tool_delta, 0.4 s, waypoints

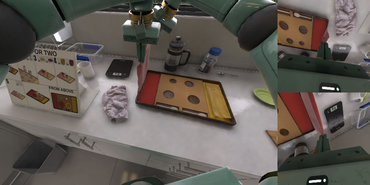R 69 203 546, -38 90 20, -87 -42 25, 2. L 11 208 368, 3 100 9, -96 0 28, 2. Base. Head -12 48. Camera 456, 0 74 67, 100 0 0

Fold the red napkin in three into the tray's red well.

R502506507500500500499 L501507503500500500499 B500500500 E501500
